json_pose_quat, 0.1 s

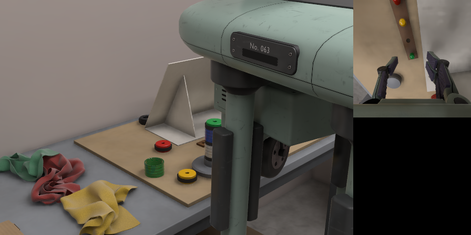R 756 -357 72, 0 0 -100, 100 -3 0, 69. Base. Camera -424 534 613, 82 -45 -35, -49 -87 -2
{"arm": {"position": [0.756, -0.357, 0.072], "rotation": [0.001, 0.719, 0.695, 0.000], "gripper": 0.069}, "base": [0.000, 0.000, 0.000]}

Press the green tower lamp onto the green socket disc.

{"arm": {"position": [0.756, -0.356, 0.064], "gripper": 0.029}}
